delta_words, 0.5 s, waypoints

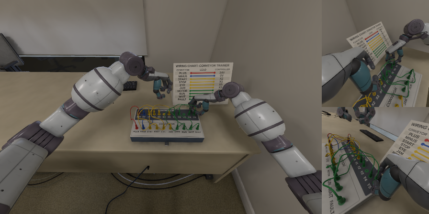R 213 560 508, -27 94 -21, -64 -2 77, 0, tips 24 43 133, 27 68 135, 9 56 78. L 28 416 506, 31 93 -22, -58 -1 -82, 12, tips 24 -35 133, 26 -82 135, 9 -54 93. Base. Head 0 45. Camera 629, 0 71 71, 100 0 0

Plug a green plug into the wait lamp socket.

R down 17 near 1 tipaway 0t503518491i504483489m500500500 L away 1 open 1t500500500i499500500m500500500 B500500500
